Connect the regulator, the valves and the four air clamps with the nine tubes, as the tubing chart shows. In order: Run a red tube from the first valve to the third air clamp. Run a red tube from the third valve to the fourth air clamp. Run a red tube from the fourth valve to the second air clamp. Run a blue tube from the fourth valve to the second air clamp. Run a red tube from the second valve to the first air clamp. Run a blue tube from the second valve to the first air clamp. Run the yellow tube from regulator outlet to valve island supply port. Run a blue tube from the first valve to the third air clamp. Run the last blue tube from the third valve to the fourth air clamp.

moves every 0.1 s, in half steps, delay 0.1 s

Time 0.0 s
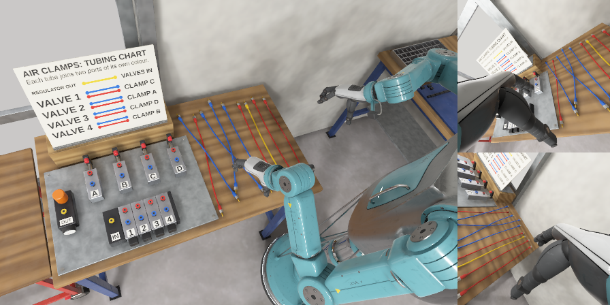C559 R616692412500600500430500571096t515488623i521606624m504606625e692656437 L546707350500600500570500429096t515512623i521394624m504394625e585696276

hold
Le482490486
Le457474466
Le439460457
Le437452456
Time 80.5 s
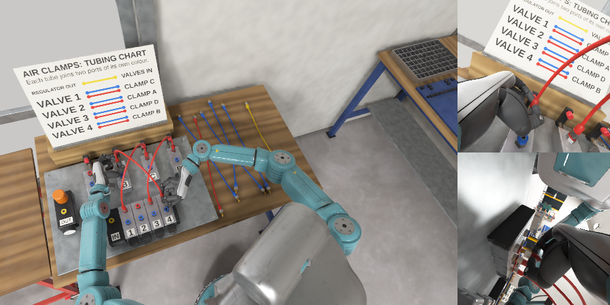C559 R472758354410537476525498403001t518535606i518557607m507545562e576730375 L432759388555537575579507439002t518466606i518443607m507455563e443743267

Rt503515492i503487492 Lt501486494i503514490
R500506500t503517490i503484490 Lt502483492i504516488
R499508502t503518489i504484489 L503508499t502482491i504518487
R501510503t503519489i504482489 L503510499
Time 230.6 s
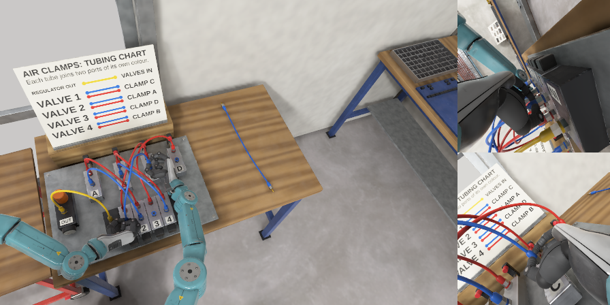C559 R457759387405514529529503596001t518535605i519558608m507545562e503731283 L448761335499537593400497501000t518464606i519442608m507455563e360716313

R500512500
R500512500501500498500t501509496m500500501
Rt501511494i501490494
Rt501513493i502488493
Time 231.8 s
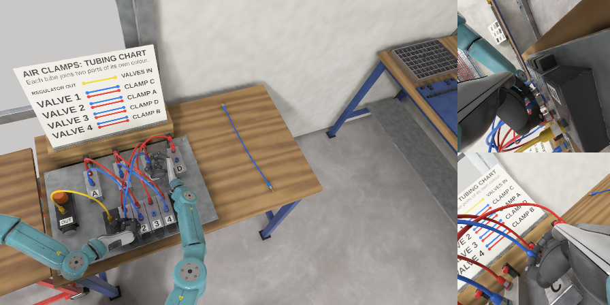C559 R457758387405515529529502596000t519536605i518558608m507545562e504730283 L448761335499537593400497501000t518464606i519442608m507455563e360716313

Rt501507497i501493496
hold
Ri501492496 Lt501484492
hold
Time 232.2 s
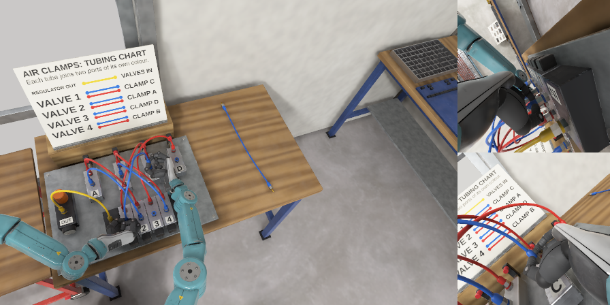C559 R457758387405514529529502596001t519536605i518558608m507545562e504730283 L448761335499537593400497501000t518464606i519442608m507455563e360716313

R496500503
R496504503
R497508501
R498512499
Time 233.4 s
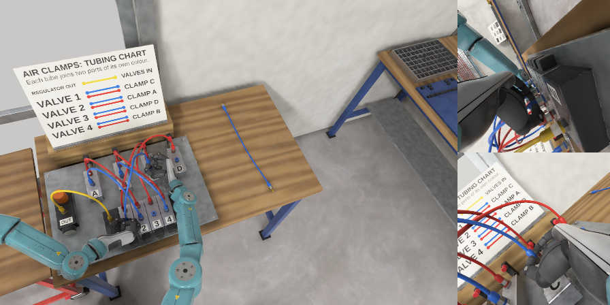C559 R457760388405514529529502596001t520536605i519558607m507545563e501731283 L448761335499537593400497501000t518464606i519442608m507455563e360716313

R505506496
R505506494t500518489i503482489
R505508494
R505512496
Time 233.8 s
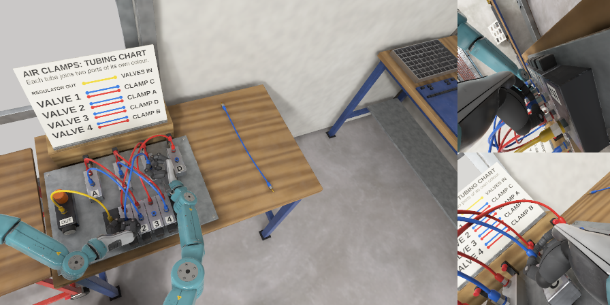C559 R457760387405514529529502596000t519536605i519558608m507545563e503732282 L448761335499537593400497501000t518464606i519442608m507455563e360716313

R504516497
R503518499
R503520499
R504524497
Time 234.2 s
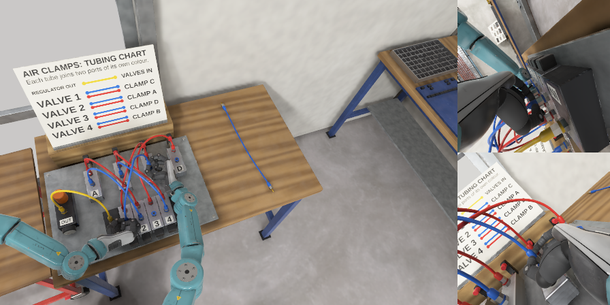C559 R457761387405514529529502596000t519536605i519558608m507545563e501732283 L448761335499537593400497500000t518464606i519442608m507455563e360716313

R504528497
R504528497
hold
hold
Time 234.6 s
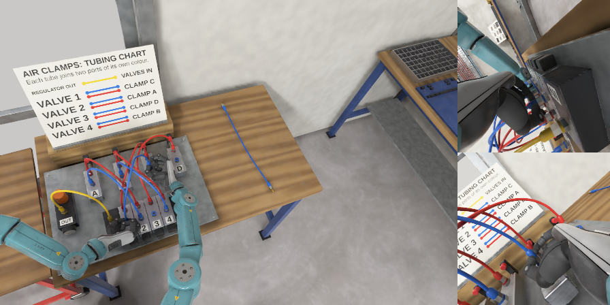C559 R457761387405513529529501596000t519536605i520558608m507545563e500733283 L448761335499537593400497500000t518464606i519442608m507455563e360716313

R504518497
R504512497
R504504497
R504500497
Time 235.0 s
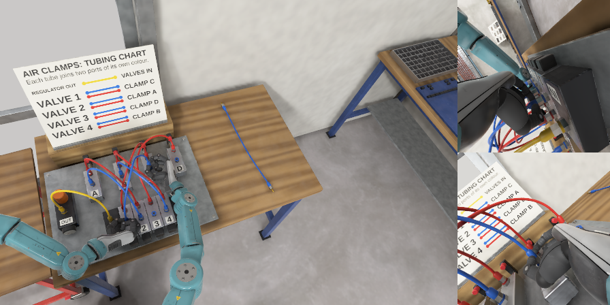C559 R457761387405514529529502596000t519536605i519558608m507545563e502732282 L448761335499537593400497501000t518464606i519442608m507455563e360716313

R504502497
R504508497
R504514497
R504518497i503481487
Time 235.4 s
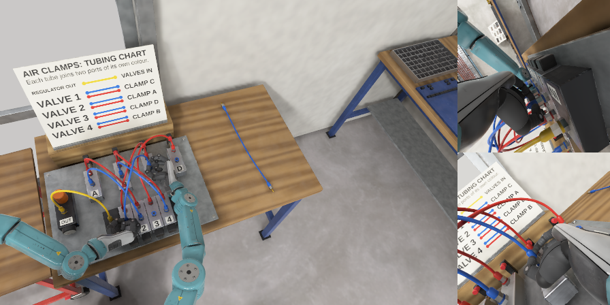C559 R457761386405514529529502596000t519536605i519558608m507545563e502733282 L448761335499537593400497501000t518464606i519442608m507455563e360716313

R504524497
R504528497
hold
Lt500484492i505520483
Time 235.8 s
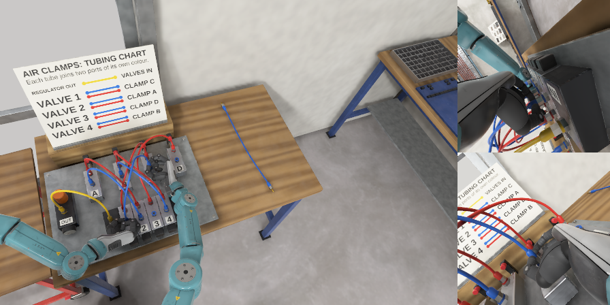C559 R457762386405514529529501596000t519536605i519558608m507545563e500733283 L448761335499537593400497500000t518464606i519442608m507455563e360716313

hold
hold
hold
R504514497
R504508497
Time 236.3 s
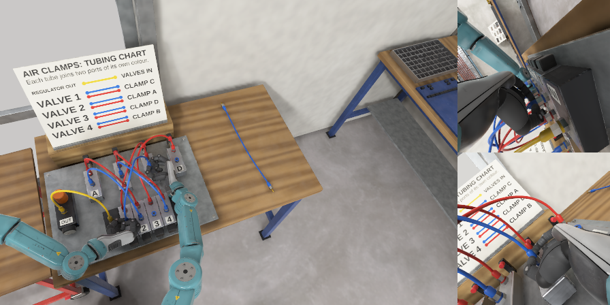C559 R457762386405515528529502596000t519536605i519558608m507545563e501733283 L448761335499537593400497501000t518464606i518442608m507455563e360716313

R504502497
R503496499
R503496499
hold
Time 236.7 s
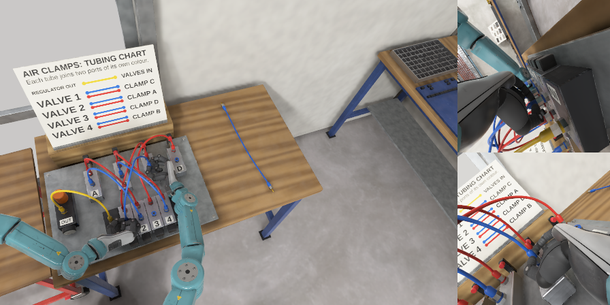C559 R457762386405515528529502596000t518536605i519558608m507545563e502733282 L448761335499537593400497501000t518464606i518442607m507455563e360716313

hold
R502500501t501510495i502490494 L498502499t500492497i503512493
R500502500500500500500t501500500i500499500 L500504500t500501500i500501500
R500504500t500499500i500501500 L498506499500500500500i499499500
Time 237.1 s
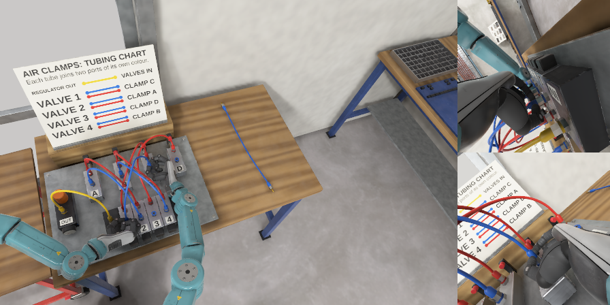C559 R458762386405515528529502596001t518536606i520558609m507545563e502733282 L448760335499537593400497500001t519465607i522442608m507455563e360716313

Rt500498500i500501500 Lt499501499i497499499
Rt500498499i500502499 Lt500501499i499498499
Rt500497500i500502499 Lt500503501i499498499
Rt500496501i499503499 Lt500504502i499498500
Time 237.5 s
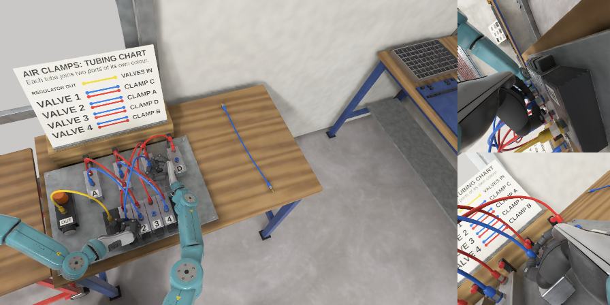C559 R458762386405515528529503596006t518533605i519561608m507545563e501733283 L448761335499537593400497500006t518468606i518439607m507455563e360716313

R500498500t500498500i499502500 L500498500t500502500i499498500
R507480499t500499500i499502500m500499505 L500480491t500500499i500499500
R521460495t499500500m500499506 L500460482m500501502
R545450487 L502454479m500501506
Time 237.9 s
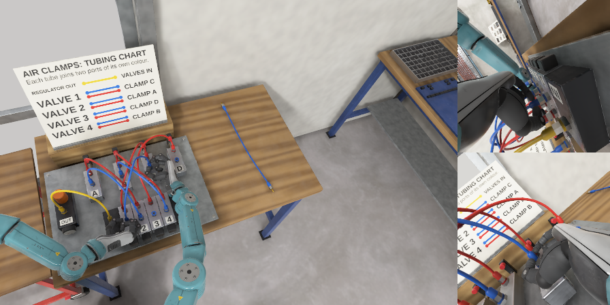C559 R460757386405515528529502596008t518531606i518563608m507544567e506730282 L448756333499537593400497501007t518469606i518438607m507456564e359714313

R566452480m499500506 L502460479m500502507e505472503
R576452479m499500505 L502464479t500501500m500501507e508474502
R575448478t500497501i500502500m500499505 L500464478t499503500i499497500m500500506e506476501
R559428481i499502500 L500464478
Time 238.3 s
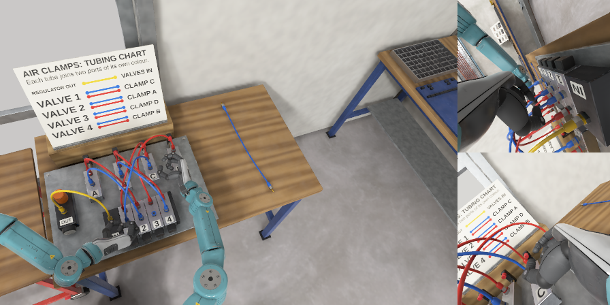C559 R474748382405515529529502596008t518530606i518564608m506544573e521722276 L448749329499537593400497501007t518469606i518437607m507457571e361709313

R540408487 L500466478
R521396490 L500466478i500499500m500500501
R503396490501498498500 L499464479
R489414486505494491500 L498464481495500502500m500500501
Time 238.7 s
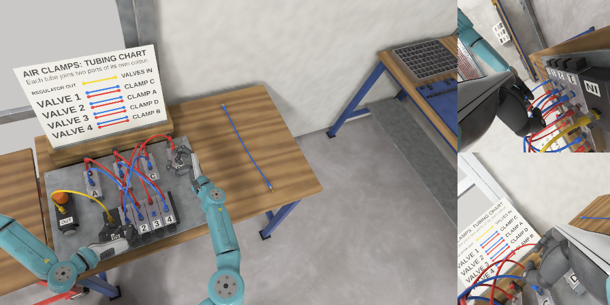C559 R479725379405516528528501596011t518528607i517566608m507543574e528708273 L448741323499538593400497501011t517471606i517434608m507457574e362705313

R482440482507490481500 L497464487487502503500
R481460481511486474500 L497464492483502502500e485466499
R480472483513484471500 L496466494480502503500e484460496
R480480483514484469500 L496466494478502504500e482462495
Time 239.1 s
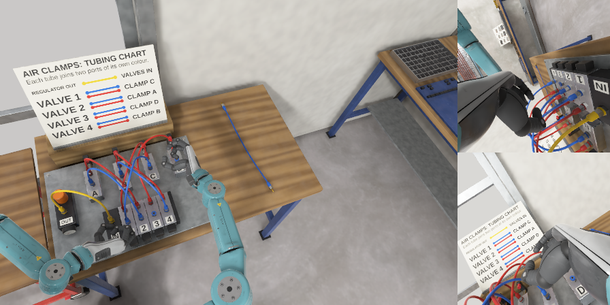C559 R475717375407532521518489598011t518528607i517566608m507543574e529698271 L447733321500549587400494503011t517471606i518434608m507457574e360698313

R478482482515482467500 L496464494479502502500e482470495
R474486480515482467500 L496464494480502503500
R473486479515482467500 L496464495479502505500
R472486476515484467500 L496464495478502504500
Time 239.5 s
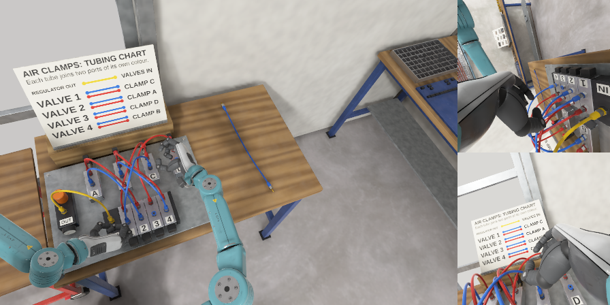C559 R470715370415551514501476597011t518528607i517566608m507543574e528691271 L446726319499562578400492506011t517471606i518434608m507457574e357692311

R470488475514484469500 L496466494479504502500
R472488476514482469500 L496466495480504503500
R472488476515482467500 L496464495479502505500
R470488475515482467500 L496464495478502504500
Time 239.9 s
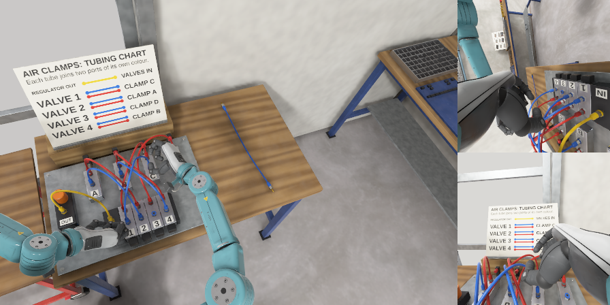C559 R464713365428569511483467593011t518528607i517566608m507543574e525683270 L445719318499573568401490509011t517471606i518434608m507457574e354687310

R468488475514484469500 L496466494479502502500
R468488475514484469500 L497466496480502503500
R472488476514484469500 L497468496480502503500
R483492485510490480500 L499480497487502503500
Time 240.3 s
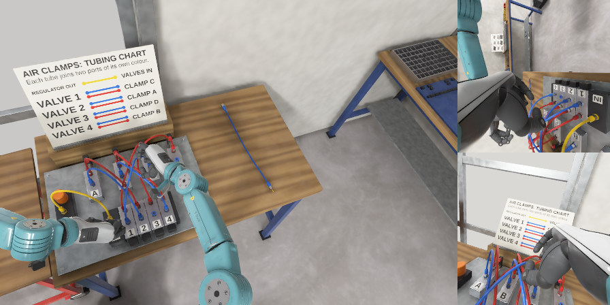C559 R459711360442581511466464587011t518528607i517566608m507543574e522674268 L445713317498582558401490512011t517471606i518434608m507457574e354684309

hold
hold
L500500500
hold
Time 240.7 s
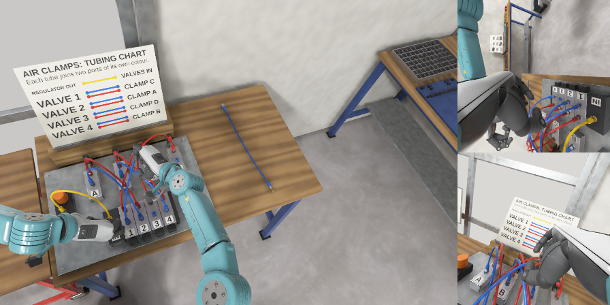C559 R458711359444582511464464586011t518528607i517566608m507543574e521673268 L445713316498583556401490512011t517471606i518434608m507457574e354684309

hold
hold
B501497502
B502492505
B503486508
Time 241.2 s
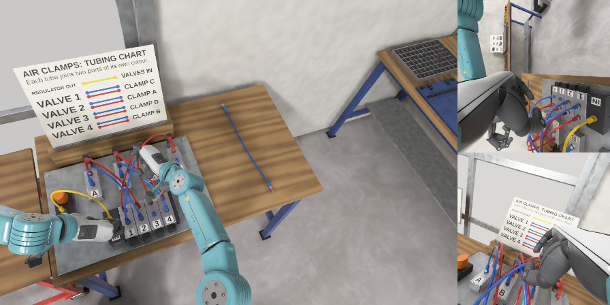C559 R458711360444582511464464586011t518528607i517566608m507543574e522673269 L445712316498583556401490512011t517471606i518434608m507457574e355684309

B505480511
B506475515
B508470518
B509465521
